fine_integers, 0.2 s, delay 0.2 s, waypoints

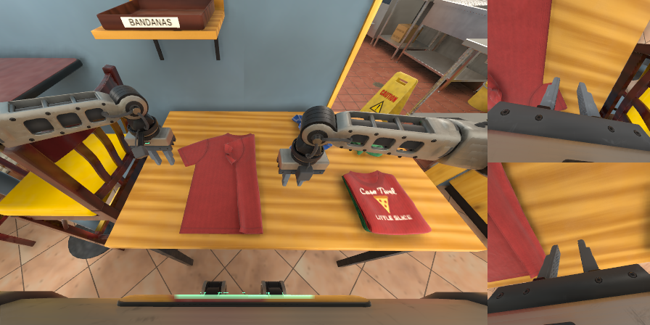R 369 -143 102, 1 0 -100, 0 -100 0, 34. L 446 257 103, 0 0 -100, 0 100 0, 32. Base. Head 0 52. Camera 115 0 517, 62 0 -79, 0 -100 0
36858,-14316,10242,-31398,33,-195,3368,44632,25738,10316,59,31413,-59,3248,0,0,0,16,9062

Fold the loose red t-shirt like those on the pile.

36830,-14254,10285,-31406,22,-105,3368,44581,25855,10223,50,31374,-54,3748,-1,1,-11,122,9104
